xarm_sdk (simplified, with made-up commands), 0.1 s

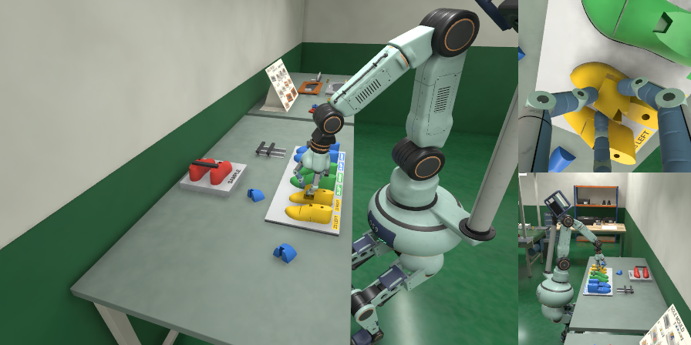R 314 -84 70, 11 -9 -99, -73 67 -14, 31, tips 0 -17 143, 25 10 146, -25 9 146. Base. Camera 695 571 598, -25 -81 -54, -95 30 -1
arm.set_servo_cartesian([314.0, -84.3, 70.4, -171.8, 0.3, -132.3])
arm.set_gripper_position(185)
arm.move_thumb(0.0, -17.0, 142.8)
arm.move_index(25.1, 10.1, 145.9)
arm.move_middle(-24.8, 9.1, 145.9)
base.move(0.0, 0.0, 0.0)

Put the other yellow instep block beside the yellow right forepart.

arm.set_servo_cartesian([313.5, -83.0, 65.5, -171.8, 0.3, -132.3])
arm.set_gripper_position(98)
arm.move_thumb(0.0, -16.3, 142.4)
arm.move_index(7.2, 6.8, 139.7)
arm.move_middle(-7.8, 7.9, 139.9)
base.move(0.2, 0.1, 0.0)
